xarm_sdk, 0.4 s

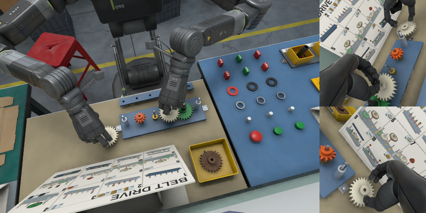R 581 -191 64, 0 1 -100, 94 34 0, 39, tips 15 20 125, 24 74 125, 6 74 125, -10 40 66, -21 39 59. L 550 45 99, 0 0 -100, -82 57 0, 10, tips 14 -32 124, 24 -57 125, 6 -58 125, -10 -43 56, -22 -42 51. Base. Camera 838 -24 673, -45 6 -89, 23 97 -5
right.set_servo_cartesian([580.8, -190.9, 63.5, 180.0, -0.5, 110.1])
right.set_gripper_position(347)
right.move_thumb(14.9, 19.6, 124.6)
right.move_index(23.5, 73.8, 125.4)
right.move_middle(6.1, 73.7, 125.1)
right.move_ring(-10.2, 40.1, 66.0)
right.move_little(-21.3, 39.4, 59.4)
left.set_servo_cartesian([549.7, 45.3, 98.7, -179.8, 0.0, -125.0])
left.set_gripper_position(93)
left.move_thumb(14.4, -32.1, 124.2)
left.move_index(23.5, -56.8, 125.2)
left.move_middle(6.5, -58.3, 125.0)
left.move_ring(-10.0, -43.0, 55.5)
left.move_little(-22.2, -41.8, 50.8)
base.move(0.0, 0.0, 0.0)

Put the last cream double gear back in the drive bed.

right.set_servo_cartesian([581.1, -188.6, 62.5, 179.9, -0.4, 110.1])
right.set_gripper_position(346)
right.move_thumb(14.9, 19.2, 124.6)
right.move_index(23.4, 74.1, 125.4)
right.move_middle(6.0, 73.8, 125.1)
right.move_ring(-10.3, 40.6, 65.3)
right.move_little(-21.0, 39.5, 59.5)
left.set_servo_cartesian([549.2, 46.5, 98.8, -179.8, 0.0, -125.0])
left.set_gripper_position(3)
left.move_thumb(16.7, -51.3, 117.6)
left.move_index(21.7, -48.1, 122.0)
left.move_middle(5.9, -48.2, 120.0)
left.move_ring(-10.1, -43.2, 55.2)
left.move_little(-21.9, -41.8, 50.8)
base.move(0.1, 0.0, 0.0)
